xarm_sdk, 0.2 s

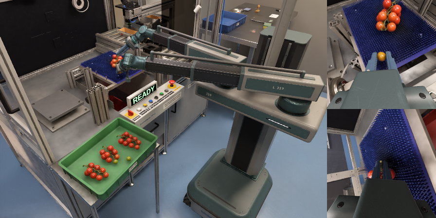R 138 -932 244, 59 -54 -60, -50 34 -79, 4. L 291 -752 236, -30 -71 -64, -92 39 0, 21. Camera 1085 240 935, -61 -49 -62, -63 77 0
right.set_servo_cartesian([138.3, -932.0, 243.8, -127.3, -4.0, -129.5])
right.set_gripper_position(43)
left.set_servo_cartesian([290.8, -751.7, 236.4, -179.6, -50.4, -113.3])
left.set_gripper_position(226)

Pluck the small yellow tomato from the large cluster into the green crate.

right.set_servo_cartesian([122.9, -947.8, 244.1, -127.4, -3.9, -129.6])
right.set_gripper_position(59)
left.set_servo_cartesian([297.6, -709.4, 240.0, -179.9, -51.6, -104.1])
left.set_gripper_position(192)
